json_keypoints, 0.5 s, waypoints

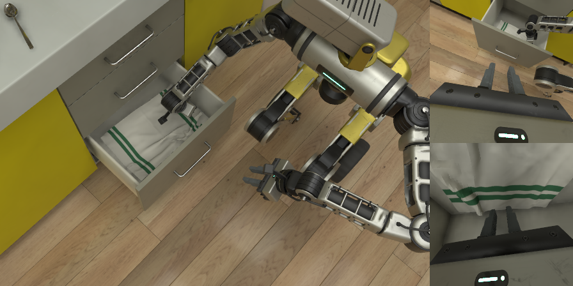R 230 -428 200, -46 -8 -89, 17 -98 0, 22. L 398 -12 560, 14 -70 -70, -98 -20 0, 28. Camera 829 137 1765, -33 -22 -92, -68 73 6
{"right": {"points": [284.5, -417.8, 305.9, 226.2, -407.2, 199.5, 233.4, -448.2, 199.6]}, "left": {"points": [381.4, 71.7, 644.2, 375.0, -16.8, 560.1, 421.9, -7.3, 560.1]}}

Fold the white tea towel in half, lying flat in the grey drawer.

{"right": {"points": [293.5, -415.5, 279.2, 234.2, -403.1, 173.6, 240.1, -444.3, 173.5]}, "left": {"points": [381.3, 71.7, 643.8, 375.0, -16.9, 559.7, 421.8, -7.4, 559.7]}}
